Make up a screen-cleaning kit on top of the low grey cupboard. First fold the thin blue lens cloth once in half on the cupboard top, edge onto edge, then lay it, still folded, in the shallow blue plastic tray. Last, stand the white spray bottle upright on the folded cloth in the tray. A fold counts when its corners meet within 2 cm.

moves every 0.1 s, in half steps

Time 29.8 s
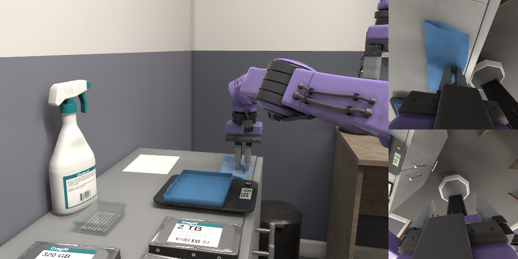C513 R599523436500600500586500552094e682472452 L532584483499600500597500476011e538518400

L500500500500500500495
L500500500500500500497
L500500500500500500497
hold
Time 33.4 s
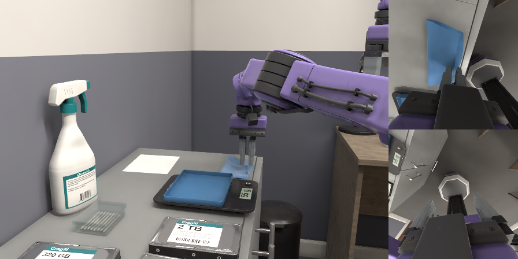C513 R600523436500600500586500552094e682472452 L535579482499600500597501478013e536514398

L492482489500456500500
L492482491500454500500
L492482489500454500500
L489484488500454500500
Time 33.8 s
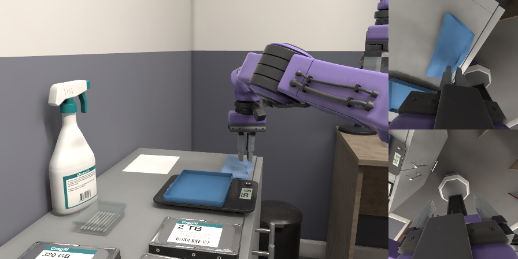C513 R599523436500600500586500552094e682472452 L533575480499600500600501504013e535511397

L487484488500454500500
L489490488500454500500
L489490488500454500500
L491494488500456500500
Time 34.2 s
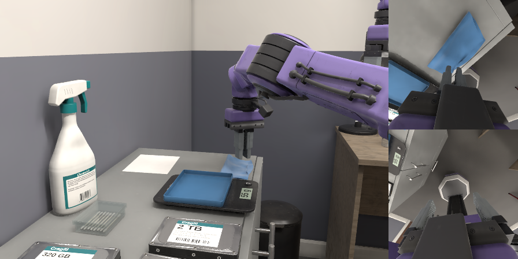C513 R599523436500600500586500552094e682472452 L532573478499600500596501529013e533508395

L489494488500456500500e490490490
L490494490500456498500e490496490
L490496490500454498500
L490498490500454500500
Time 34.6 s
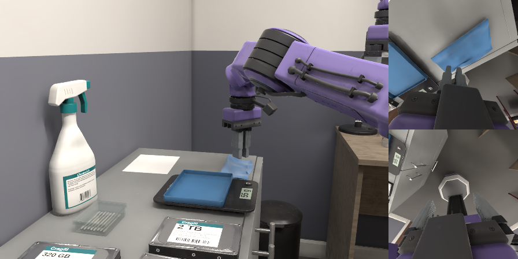C513 R599523436500600500586500552094e682472452 L530572476500600500583500556013e531506393

L489498488500454500500
L489496488500454500500
L489496488500456500500
L489498488500456500500
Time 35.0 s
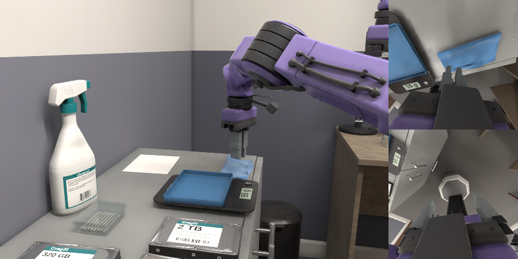C513 R599523436500600500586500552094e682472452 L528572474500600500567500574013e531503391

L489498488500456500500
L489498486500454500500
L487498486500454500500e492490489
L489496488500454500500e492492489
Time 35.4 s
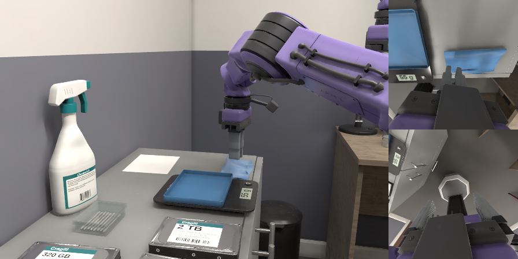C513 R599523436500600500586500552094e682472452 L526572472500600500541500591013e530501390

L489498488500458500500
L493498493500470500500
hold
hold
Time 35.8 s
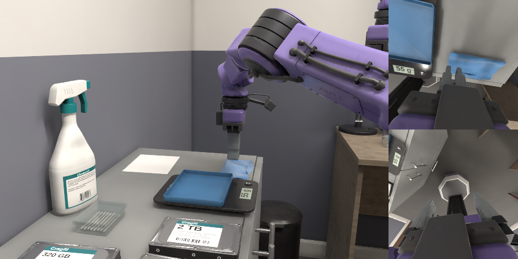C513 R599523436500600500586500552094e682472452 L524571471500600500522500598013e529500389

hold
L499520496500500500521
L499538494
L499550494
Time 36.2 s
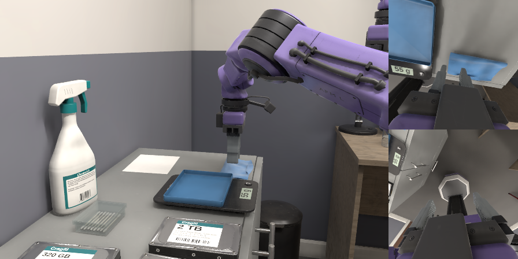C513 R599523436500600500586500552094e682472452 L524574470500600500522500598034e529500389

L499544496
L500538498
L500532498
L500528498
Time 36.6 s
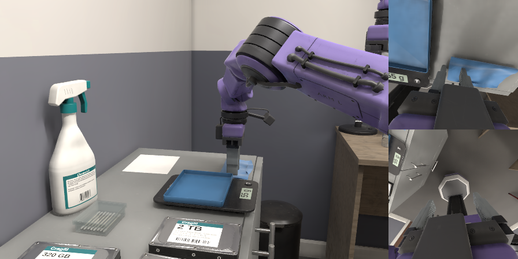C513 R599523436500600500586500552094e682472452 L524581470500600500522500598034e528503389

L500526500
L500518500
L500510500
hold
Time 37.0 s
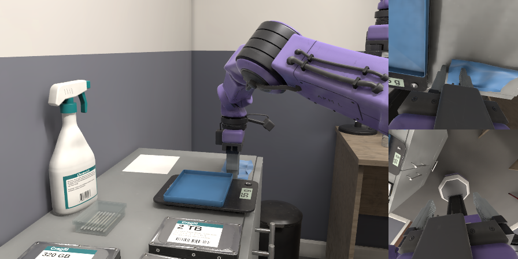C513 R600523436500600500586500552094e682472452 L524584470500600500522500598034e528504390

hold
hold
L500504500498500500494
hold
L500504500498500500494
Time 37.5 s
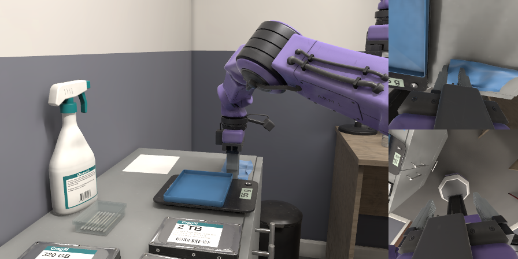C513 R600523436500600500586500552094e682472452 L524584470500600500522500598028e528504390

hold
L500504498500500500494
hold
L500504498500500500494
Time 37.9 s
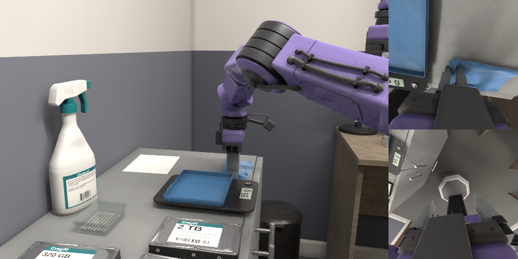C513 R600523436500600500586500552094e682472452 L524584470500600500522500598016e528504390

hold
L500504500498500500497
hold
L500504500500500500497
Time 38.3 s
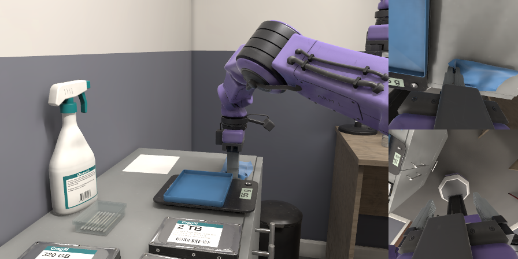C513 R600523436500600500586500552094e682472452 L524584470500600500522500598005e528504390

hold
hold
hold
hold
L500504500498500500504
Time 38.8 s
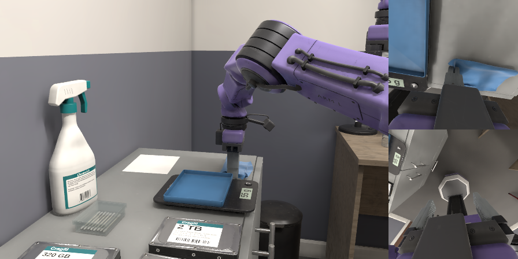C513 R600523436500600500586500552094e682472452 L524584470500600500522500598003e528504389

L500494502500500500500
L501474504504500499500
L501454506510500498500e488478480
L504440507512500498500e486474474
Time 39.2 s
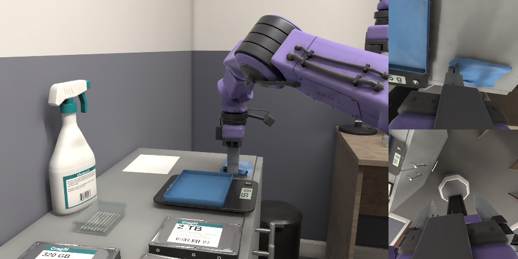C513 R599523436500600500586500552094e682472452 L524580470500600503522497598003e528502388

L503436505512500498500
L504440507511500496500
L501452506
L501474504
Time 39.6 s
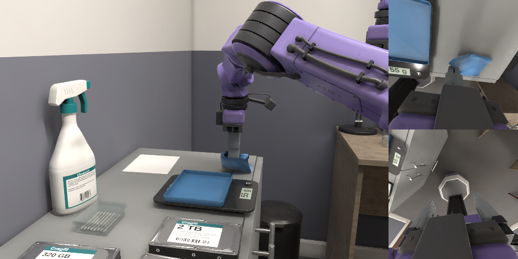C513 R599523436500600500586500552094e682472452 L525571471502600509522491597003e526498384

L500490502502500500500
hold
L500500500
hold
L497484496
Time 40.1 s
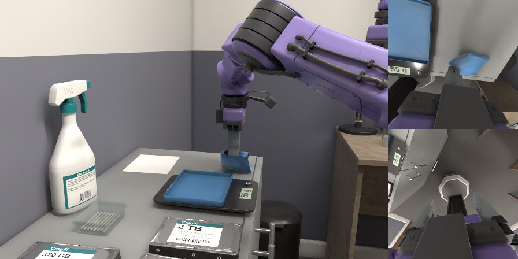C513 R599523436500600500586500552094e682472452 L525569472502599510522490597003e526497384

L493454495498500500500
L488422492496500501500
L485400489e508468490
L480394484494502501500e507470486
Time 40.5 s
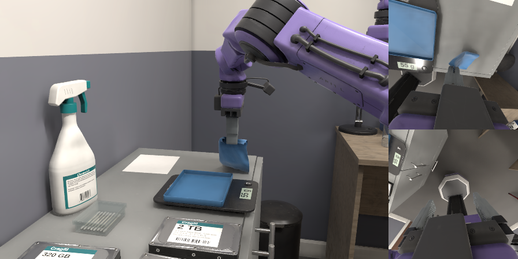C513 R599523436500600500586500552094e682472452 L523559471502600509522491597003e527493383

L471396477e505472485
L457408468492502502500e503476485
L440430457490502502500e496484482
L433452451488502502500e490492482
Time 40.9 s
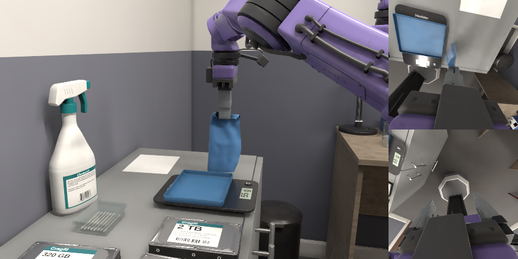C513 R599523436500600500586500552094e682472452 L516542466501600505523495597003e527489380

L433474451488502502500
L447488462
L469496478
hold
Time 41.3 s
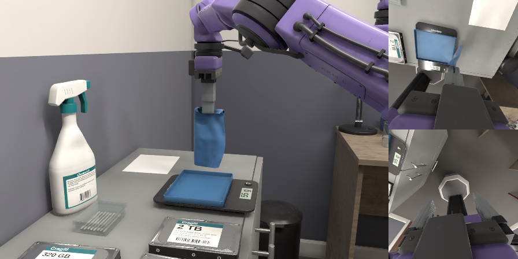C513 R599523436500600500586500552094e682472452 L507539459500600500524500597003e525488377

hold
hold
L500500500
hold
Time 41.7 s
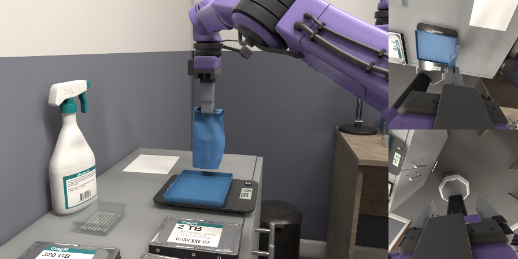C513 R599523436500600500586500552094e682472452 L506539459500600500524500597003e525488377

hold
hold
hold
hold
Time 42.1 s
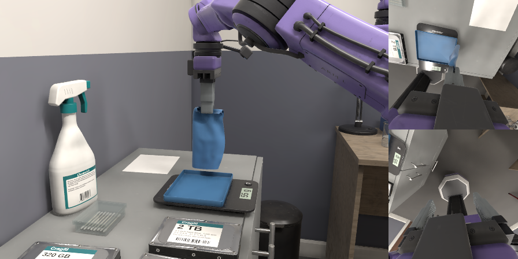C513 R599523436500600500586500552094e682472452 L506539459500600500524500597003e525488377

hold
hold
hold
hold
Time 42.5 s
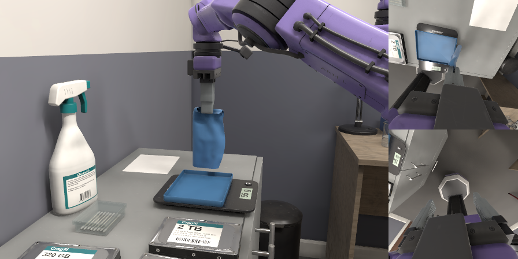C513 R599523436500600500586500552094e682472452 L506539459500600500524500597003e525488377

hold
hold
hold
hold
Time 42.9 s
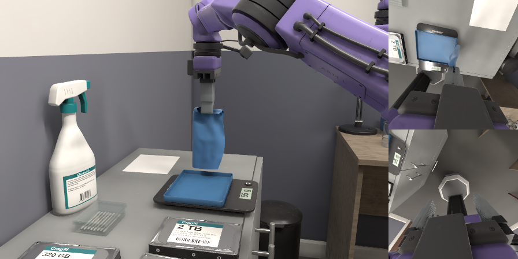C513 R599523436500600500586500552094e682472452 L506539459500600500524500597003e525488377

hold
hold
hold
hold
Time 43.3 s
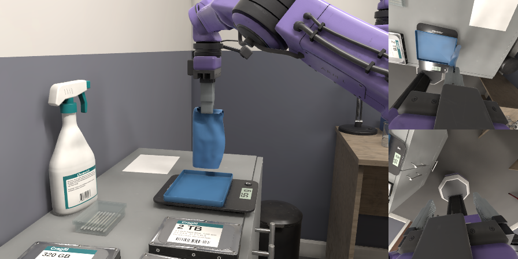C513 R599523436500600500586500552094e682472452 L506539459500600500524500597003e525488377

hold
L498502488502502500500
L495506476504502499500
L492514471508500498500
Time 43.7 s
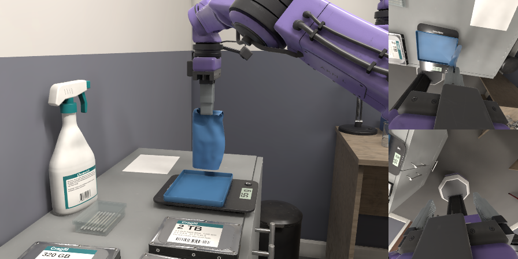C513 R599523436500600500586500552094e682472452 L506539457500600501525499597003e523488374

L492524473512500498500
L496534478514500497500
L496540480515500495500
L493542475519500494500e460520435
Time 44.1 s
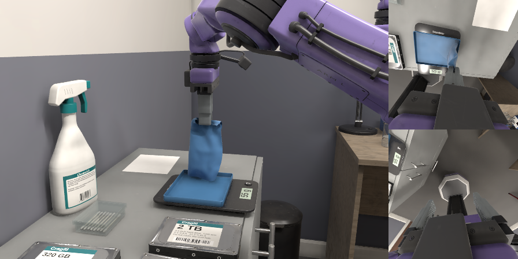C513 R599523436500600500586500552094e682472452 L505545453502600510524490597003e518488365

L491542465521500494500e455526421
L489542457522500496500e455532413
L489540455522500496500e462532414
L489540455521500494500
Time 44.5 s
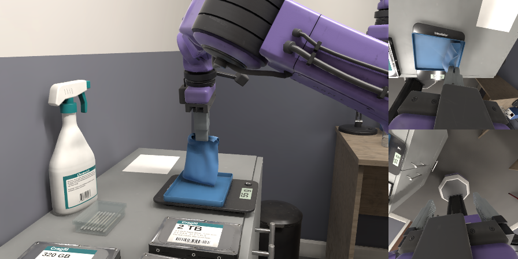C513 R599523436500600500586500552094e682472452 L503553445505597523524477594003e511493352

L491540457523500493500
L491540457523500493500
L491542457523500493500
L489542457523500493500
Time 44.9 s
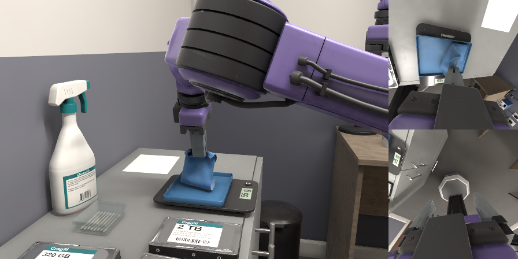C513 R599523436500600500586500552094e682472452 L501559439508594534523465591003e506500337

L489540457521500494500
L490538461520500496500
L493534465518500496500
L494532471516500497500
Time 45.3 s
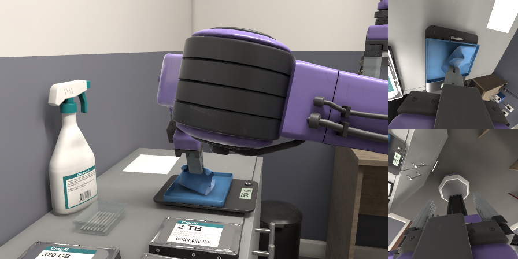C513 R599523436500600500586500552094e682472452 L499566431511588547521452585003e505509324

L495530475514500497500
L493528477510500498500
L495528476510500498500
L493528477510500498500
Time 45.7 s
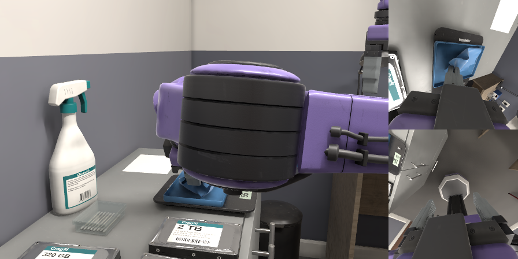C513 R599523436500600500586500552094e682472452 L498571428512585552521447582003e506515317

L496526478510500498500
L497518484
hold
hold
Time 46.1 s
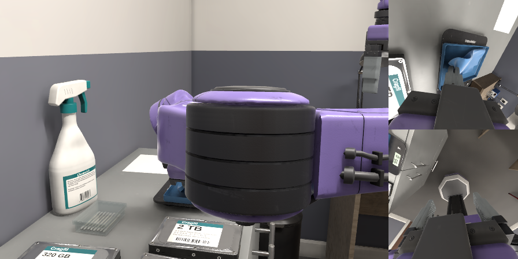C513 R599523436500600500586500552094e682472452 L498574425513582555520443580003e507519313

hold
L502478510492500502500
L504458520484500503500
L506440527478500504500
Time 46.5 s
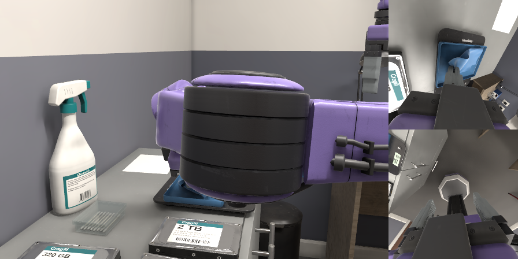C513 R599523436500600500586500552094e682472452 L498570427512585551521448583003e506516315

L508436531475500505500
L510434539471500506500e496432580
L511432545469500508500
L515432552467500509500
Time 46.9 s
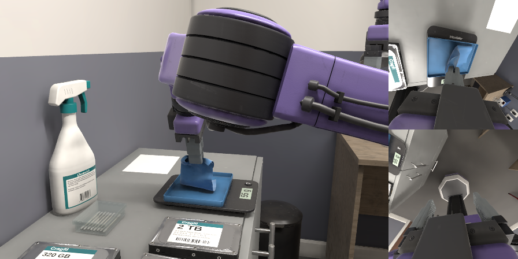C513 R599523436500600500586500552094e682472452 L500559433509593536523463590003e505505328

L515430554467500509500
L516432558469500508500
L516434558473500508500
L515438560475500507500
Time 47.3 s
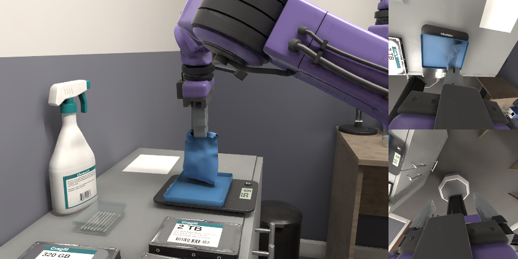C513 R599523436500600500586500552094e682472452 L502549442505598520524480595003e510492348

L515442560477500507500
L517450562479500506500e551478606
L517460562483500506500e549492600
L517476560486500503500e546506593
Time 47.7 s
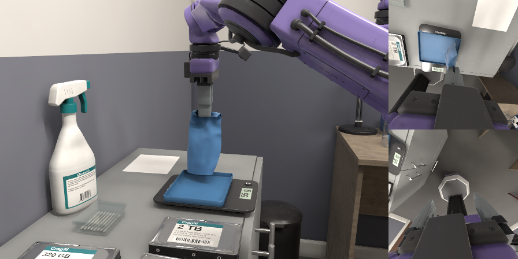C513 R599523436500600500586500552094e682472452 L505539452501600506524493597003e519487366

L514488558490500502500
L514498558492500502500
L514504556495500503500
L511516545496500503500
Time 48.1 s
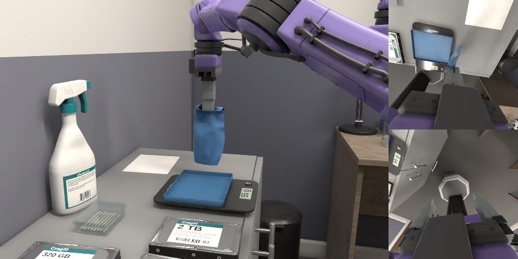C513 R599523436500600500586500552094e682472452 L508538464500600500524500597003e527490381

L508526531
L503534516
L501534506
L500526502500500500500
